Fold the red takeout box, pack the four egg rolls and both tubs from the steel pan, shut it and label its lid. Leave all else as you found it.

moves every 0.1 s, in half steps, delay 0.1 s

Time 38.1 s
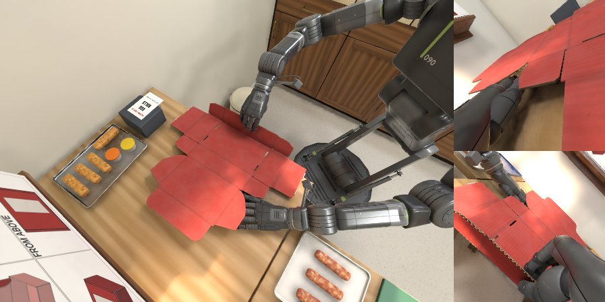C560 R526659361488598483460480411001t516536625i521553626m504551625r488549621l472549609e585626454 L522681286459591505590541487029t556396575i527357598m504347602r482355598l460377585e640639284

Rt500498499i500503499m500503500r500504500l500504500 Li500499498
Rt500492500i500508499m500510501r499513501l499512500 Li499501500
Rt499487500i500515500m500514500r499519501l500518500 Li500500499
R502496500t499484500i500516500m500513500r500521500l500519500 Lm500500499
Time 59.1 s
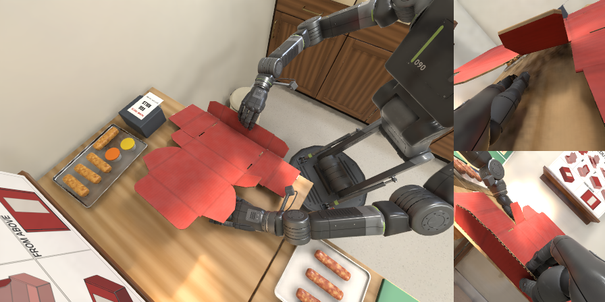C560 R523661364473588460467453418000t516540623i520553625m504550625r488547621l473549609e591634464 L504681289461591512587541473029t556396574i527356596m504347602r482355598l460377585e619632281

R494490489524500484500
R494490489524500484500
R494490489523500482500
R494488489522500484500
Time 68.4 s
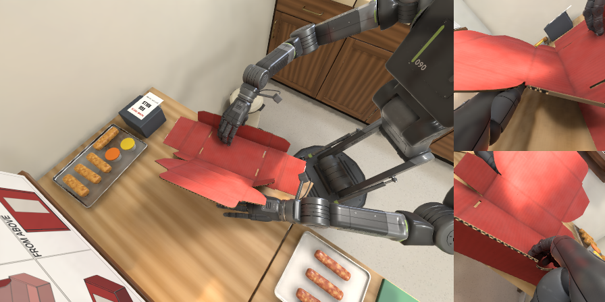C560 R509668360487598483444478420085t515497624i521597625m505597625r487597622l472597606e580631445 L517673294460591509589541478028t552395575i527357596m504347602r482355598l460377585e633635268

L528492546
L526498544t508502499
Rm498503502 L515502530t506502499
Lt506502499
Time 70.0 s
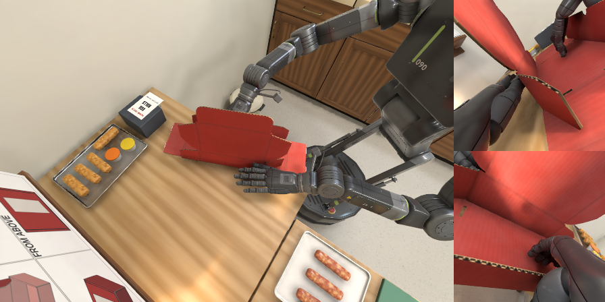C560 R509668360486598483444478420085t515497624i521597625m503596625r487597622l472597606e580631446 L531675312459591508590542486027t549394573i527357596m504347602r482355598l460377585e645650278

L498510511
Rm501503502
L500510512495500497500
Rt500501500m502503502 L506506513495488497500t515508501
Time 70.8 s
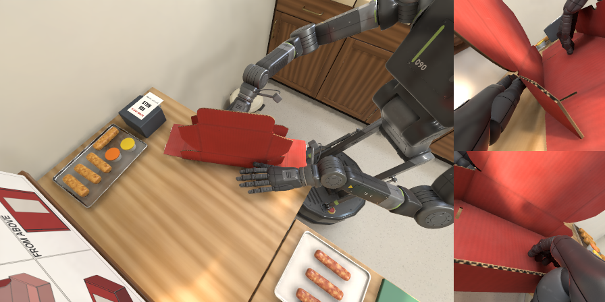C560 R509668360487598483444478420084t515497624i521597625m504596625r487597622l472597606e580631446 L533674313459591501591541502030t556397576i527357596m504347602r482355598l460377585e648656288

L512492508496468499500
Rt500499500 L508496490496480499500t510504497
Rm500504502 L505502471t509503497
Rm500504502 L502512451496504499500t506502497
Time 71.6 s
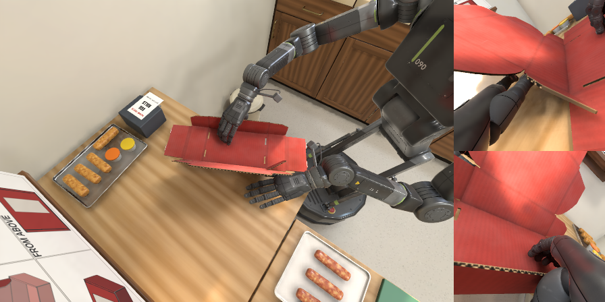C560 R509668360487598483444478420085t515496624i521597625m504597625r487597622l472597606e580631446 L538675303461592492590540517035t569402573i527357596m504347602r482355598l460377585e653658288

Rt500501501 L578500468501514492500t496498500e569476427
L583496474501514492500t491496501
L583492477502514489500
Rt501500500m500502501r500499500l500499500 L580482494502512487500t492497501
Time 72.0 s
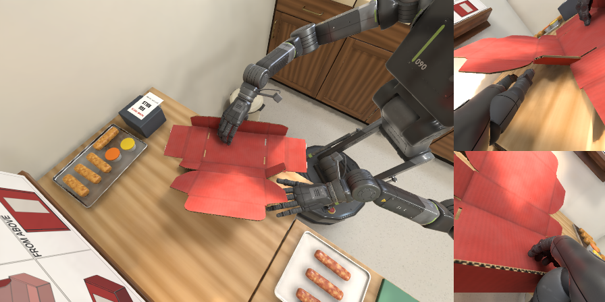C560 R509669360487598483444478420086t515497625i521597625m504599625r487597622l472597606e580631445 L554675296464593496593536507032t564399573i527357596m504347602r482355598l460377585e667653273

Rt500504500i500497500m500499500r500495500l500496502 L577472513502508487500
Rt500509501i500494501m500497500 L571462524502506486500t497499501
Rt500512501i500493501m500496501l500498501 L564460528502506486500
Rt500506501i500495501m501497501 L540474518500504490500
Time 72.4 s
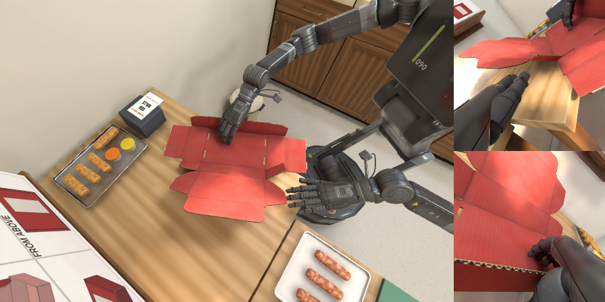C560 R509669360487598483444478420082t515501625i521596625m504598624r488593622l472594607e580631445 L571669298472596499596528501029t556396574i527357596m504347602r482355598l460377585e678648265

Rt500501500m501497501r500498500l500499501 Lt501500500
Rt500496499i500497500l500498501 L498500500
Rt500495499
R504522501t500498499
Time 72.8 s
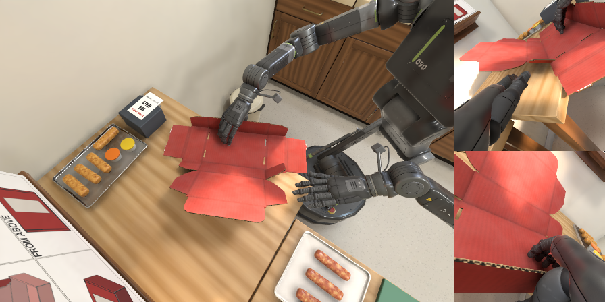C560 R509669360487598483444478420076t515505626i521595626m503598624r488591622l472592608e580631445 L577666300476597500597524499030t557396574i527357596m504347602r482355598l460377585e679646263

R504504501t501511500i500491501m501494501 Lt498499500
R506484501509498492500t501524499i500484501m501491501
R511470504509488494500t502531497i500480500m501487500r500498500l500499500
R516462509510478496500t501517498i500488500m500493500 Lt500500501
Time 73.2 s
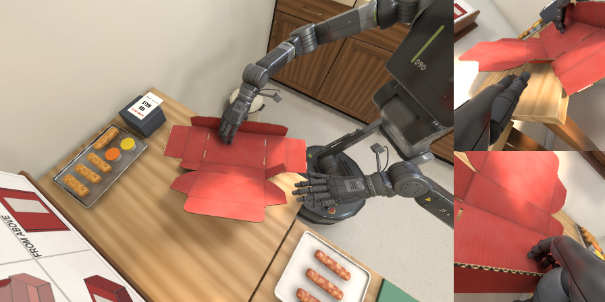C560 R509668360489598485444481419063t516513625i521589626m504593625r488591622l472591608e579630445 L577666300476597500597524499029t556396574i527357596m504347602r482355598l460377585e679646263

R518466513510472496500t501521493i500481496m500483498r500492500l500494501 Lt501501500
R521476515509470494500i500482497m500483499r500488500l500489501
R521480515509468494500t500506498i500489498r500484500l500484500 Lt499499500
R522480512510466496500t499491503i500501501m500497501r500487500l500488500
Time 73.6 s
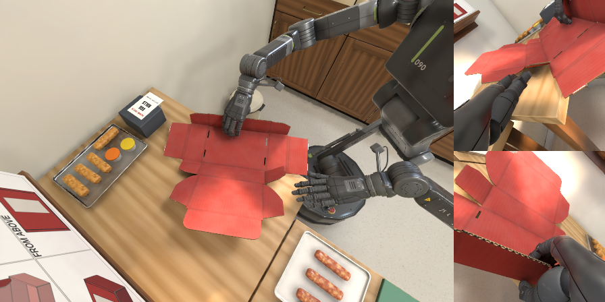C560 R513661362494599489460488409017t517539620i521566623m504575624r488583622l472585610e576625446 L577666300476597500597524499030t558397574i527357596m504347602r482355598l460377585e679646263

R522480512510468496500t498479505i500510502m500502501r500496500l500497500e486474498 Lt499500500
R522482512510470496500t499479504i500513502m500506501r500504499l500505500
R514486508506482497500
R507494503r500504500
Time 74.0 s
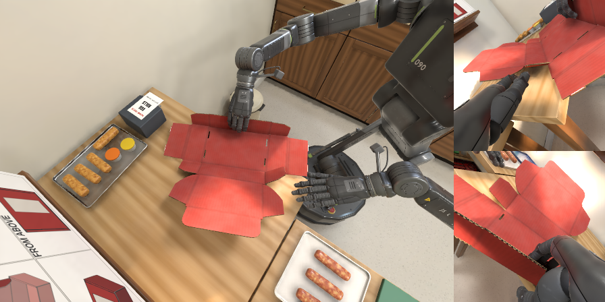C560 R518658365498600496482495402034t515524624i521572625m504573625r488574622l472576610e574620446 L576666300476597500597524499029t556396574i527357596m504347602r482355598l460377585e679646263

Lt500499500
R502500502500500500500
Rt500505500i500497500m500498500r500497500l500497500
R506498497498502500500t500506500i500495500m500496500r500495500l500495500
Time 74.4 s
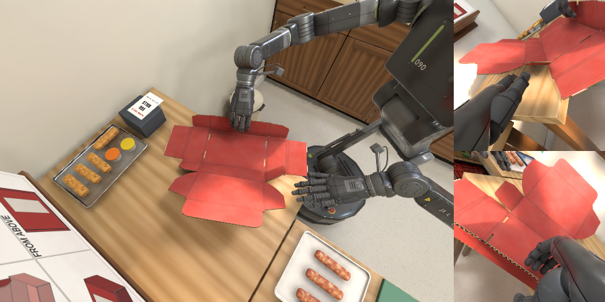C560 R518657365499600496485496401044t515517624i521577625m504576625r488578622l472579609e573620446 L577666300476597500597524499029t556396574i527357596m504347602r482355598l460377585e679646263

R509498492498504500500t500506500i500495500m500496500r500495500
R504498497500502500500t500505500i500495500m500496500r500495500l500495500
R495496505502498500500t500504500i500495500m500496500r500495500l500495500
R493496507502496500500t500504500i500495500m500496500r500495500l500495500
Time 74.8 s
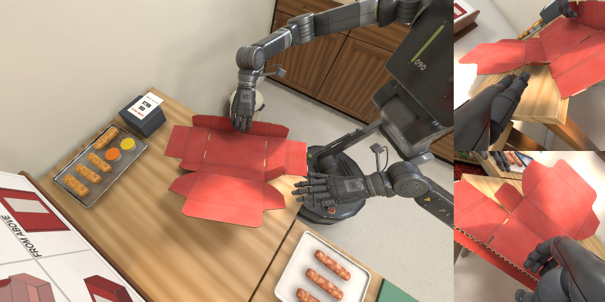C560 R519657365499600496483496402033t515524624i521571625m504572625r488572622l472574609e574620446 L577666300476597500597524499029t556396574i527357596m504347602r482355598l460377585e679646263

Rt500504500i500495500m500496500r500494500l500495500
Rt500504500i500495500m500496500r500494500l500495500
Rt500504500i500494500m500496500r500494500l500495500
Rt499504500i500494500m500496500r500494500l500495500
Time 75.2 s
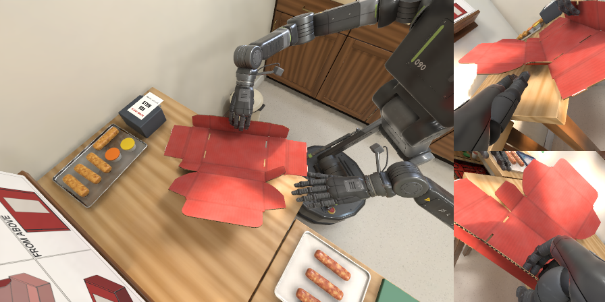C560 R518657366499600497485497401023t516528625i521565626m504567625r488565622l472568609e573619446 L576666300476597500597524499029t556396574i527357596m504347602r482355598l460377585e679646263

Rt499504500i500494500m500496501r500494500l500495500
Rt500505500i500494500m500496501r500494500l500494500
Rt500505500i500494500m500495500r500494500l500494500
Rt500505500i500494500m500494500r500494500l501494500
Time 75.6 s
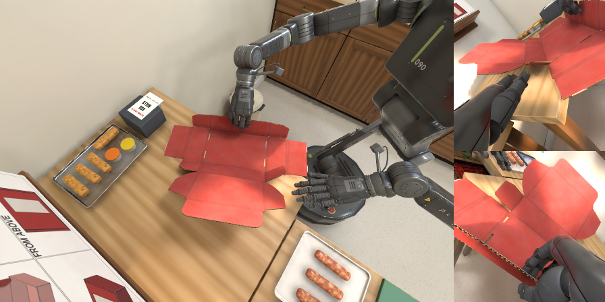C560 R518657365499600497485497401012t515533625i521558626m504562626r488558622l472561609e573619446 L577666300476597500597524499029t556396574i527357596m504347602r482355598l460377585e679646263

Rt500505500i500494500m500494500r500495500l501494500
Rt500505500i500498499m500495500
R500500502t500501500m500494500
Rt501508498i499493498m500498499r500497499l500495500
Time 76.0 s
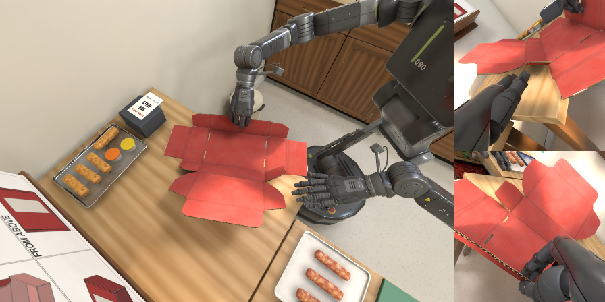C560 R518657365499600497485497401003t515537625i521554626m504555626r487552622l473554609e573619446 L577666300476597500597524499029t556396574i527357596m504347602r482355598l460377585e679646263

Rt502520492i499486495m500496497r500496498
Rt503531485i498481492m500494495r501495498
Rt504533483i498480491m500493496r501495498
Ri497480491r501495498
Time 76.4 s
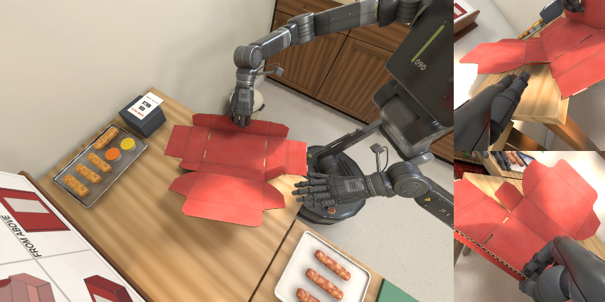C560 R518657365499600497485496401000t516539624i524552626m504552624r487551622l473549609e573620446 L577666300476597500597524499029t556396574i527357596m504347602r482355598l460377585e679646263

hold
R502500500500502500500t503531484i497479490
R506500489500510500500
R514500475500520500500
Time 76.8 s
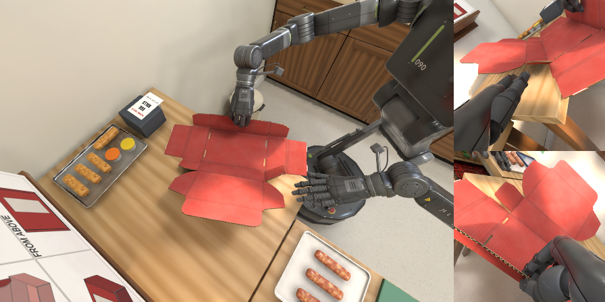C560 R518657365499600496485496401000t515540624i520552626m504552624r487551622l473549609e573620446 L577666300476597500597524499029t556396574i527357596m504347602r482355598l460377585e679646263

R522502464500526500500
R521502460500526500500
R515502471500518500500
hold
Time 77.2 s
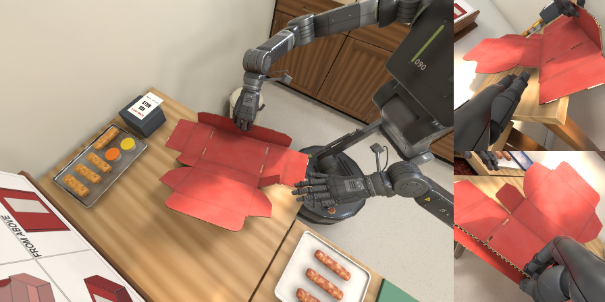C560 R521657359498600496469496405000t515540624i521552626m504552624r487551622l473549609e574621445 L577666300476597500597524499029t556396574i527357596m504347602r482355598l460377585e679646263

hold
Rm501496498r501495497
Rt502526489i499483493m500496499r501496498
Rt501510497i500494498m500499500r500498499
Rt500499500i501500500m499500500r500501500
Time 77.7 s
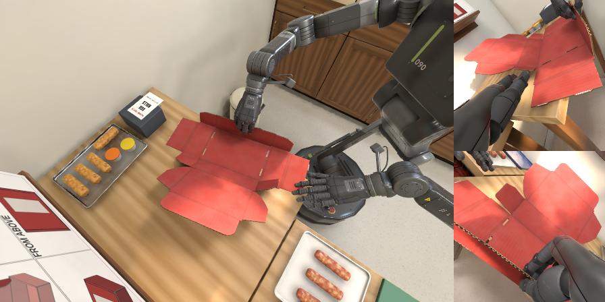C560 R522657357498600496466496406000t515540624i520552626m504552624r487551622l473549609e574621445 L577666300476597500597524499029t556396574i527357596m504347602r482355598l460377585e679646263

Ri501501500m500501500l500502500
Rt500499499i500503500m500502499r500502500l500503500
Rt500499499i500504500m500503499r500503500l500504500
Rt500496500i500509501m500506500r500507500l500505500
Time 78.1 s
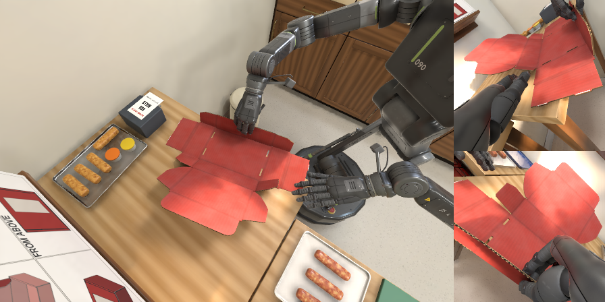C560 R522657357498600496466496406002t515537625i521554626m504553624r487552622l473551609e574622445 L577666300476597500597524499029t556396574i527357596m504347602r482355598l460377585e679646263

Rt500489500i500514500m500511501r501510500l500515500
Rt500485500i500517500m500513501r501514500l500518500
Rt500483500i500514499m500514501r500516500l499518500
Rt500482500i500515499m500518501r500518500l500516500
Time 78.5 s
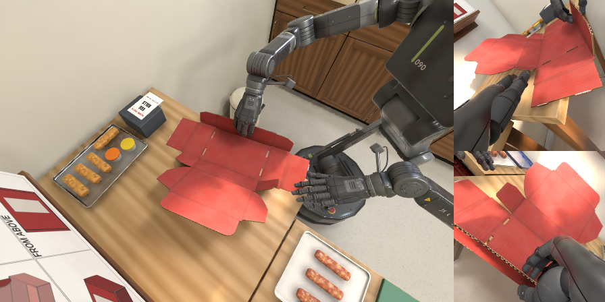C560 R522657357498600497466496406023t515528624i521567626m504564624r488562622l472564610e574622445 L577666300476597500597524499029t556396574i527357596m504347602r482355598l460377585e679646263

Rt500482500i500516499m500519501r500520500l499520499
Rt500482500i500518499m500521500r500516501l500520498
Rt500485500i500515500m500517500r500517500l501516496
Rr500512500
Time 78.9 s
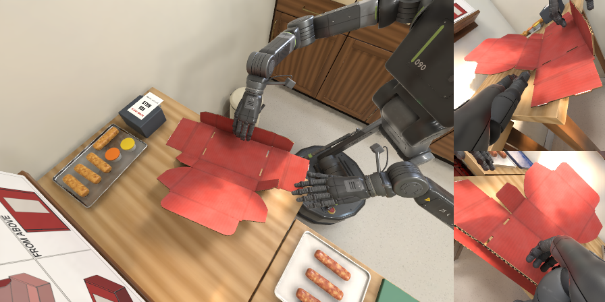C560 R522657357498600496466496406066t515506624i521587625m504586626r488585622l471589609e574622445 L577666300476597500597524499029t556396574i527357596m504347602r482355598l460377585e679646263

Rr500508499l500504498
R502500502l500501500 L500500502500498502500
R502512502492506503500l500499501 L493504507510492508500
R502524500485512505500l500499501 L487510517521486515500
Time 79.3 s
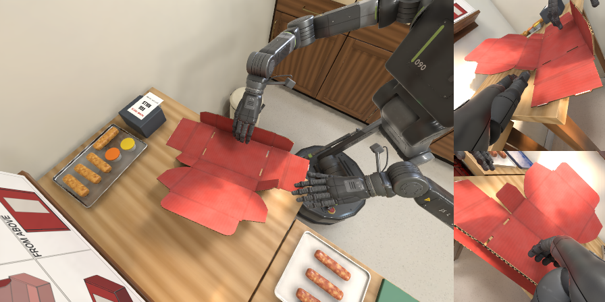C560 R522657357498600496466496406085t515497624i521597626m504597626r488597622l472597606e574622445 L576666300476597500597524500029t556396574i527357596m504347602r482355598l460377585e679646263

R499528496483510507500l500501500 L483514521527482518500
R496526490487504506500 L484514523528482520500
R494528491490500504500 L481516521528482520500
R497528492 L481516520528482520500
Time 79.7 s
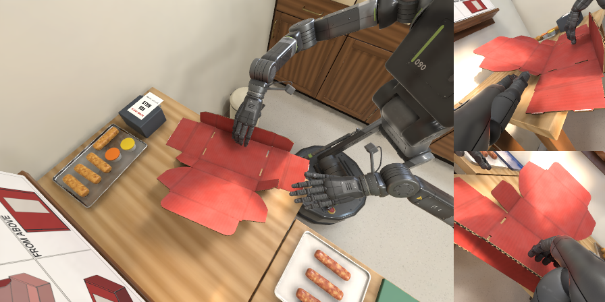C560 R521663356494599487461485409085t515497624i521596626m504597626r488598621l472597606e578627447 L572669304464592513593534516029t556396574i527357596m504347602r482355598l460377585e683653273

R498526498 L481516518525484518500
R500528500 L483518519521486517500
R500528502 L484518515514490510500
R503534504502500500500 L486518511
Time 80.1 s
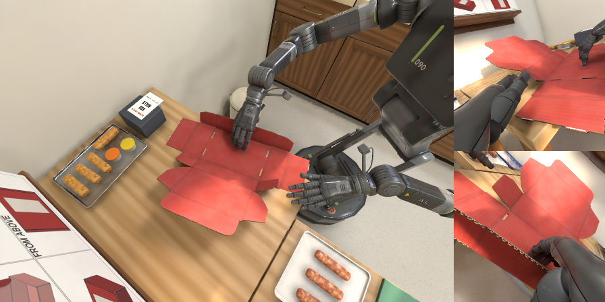C560 R521668355493598484461482410085t515497624i521596626m504596625r488598621l472598606e579630446 L568672309450583525585541533029t556396574i527357596m504347602r482355598l460377585e687660287

R502534502m500500501 L489512504
R502532502 L492506499500500500500
Rm500499502
Ri501499500m500499503
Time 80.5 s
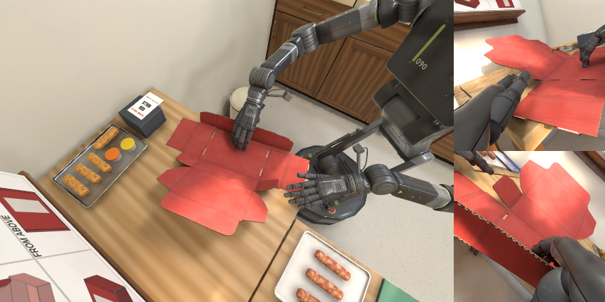C560 R521669355490598481462478410086t515497624i521597625m504598623r488598621l472598606e580631447 L566675311448582526583542536029t556396574i527357596m504347602r482355598l460377585e687661290

L498500498
hold
Rm500499504 L496502499
L493504495
L493504495
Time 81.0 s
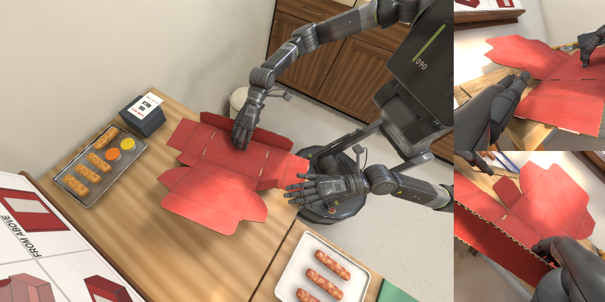C560 R521669355490597480462478410085t515497624i521597625m504597624r488598621l472598606e581631447 L566675311448582526583542536029t556396574i527357596m504347602r482355598l460377585e686661290

hold
Ri499500500m499500503
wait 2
L479500496
Rm499500502 L456500489
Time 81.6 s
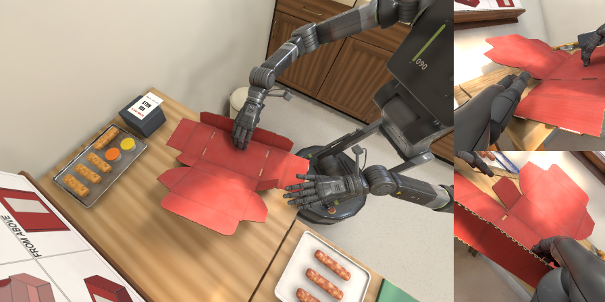C560 R521668355490597480462477410085t515497624i521597625m504597626r488598621l472598606e581631447 L565675310448582526583542536029t556396574i527357596m504347602r482355598l460377585e686661290

L441500488
L439500488
L445498489
Rm499501502 L456498489
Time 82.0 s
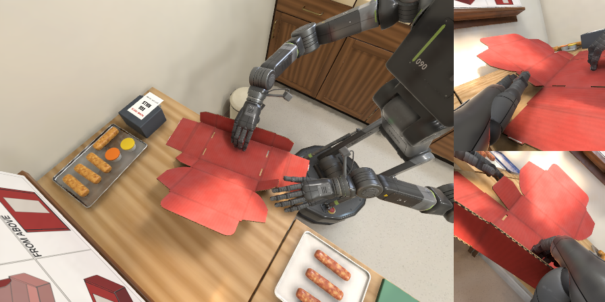C560 R521668355490597480462477410085t515497624i521597625m504596625r488598621l472598606e581631447 L554675308448582526583542536029t556396574i527357596m504347602r482355598l460377585e676662289

L460500491500502502500e465494488
L460500493e465492486
L470498493i500501501e474496492
hold
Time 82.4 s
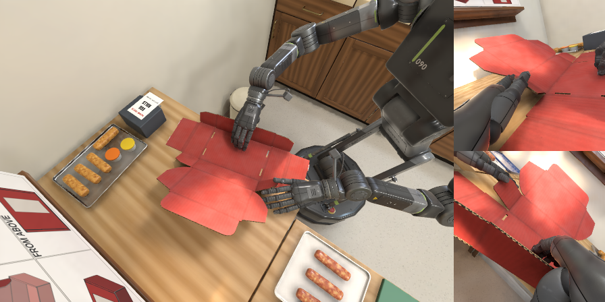C560 R521669355490597480462477410085t515497624i521597625m504597625r488598621l472598606e581631447 L546675307448581526583542535029t556396574i526357596m504347602r482355598l460377585e668661287

Lt499500501i501501502
Li501501502
Rm499501502 Li501500501
Li501500500
Li501499499
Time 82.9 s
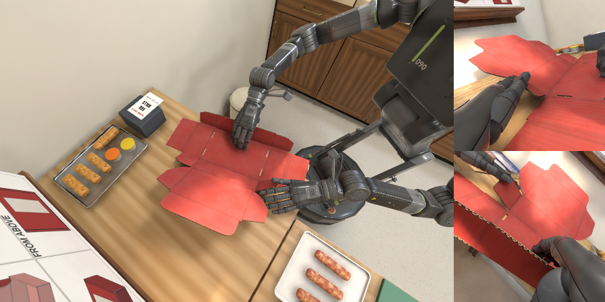C560 R521669355490597480462477410085t515497624i521597625m504597625r488598621l472598606e581631447 L545674307447581526583543535030t556396575i526356597m504347602r482355598l460377585e666661287

L496504501t501500500i501501501
Li502501500
L496504501i502502501
Li502500500
Lt499500500i501500500
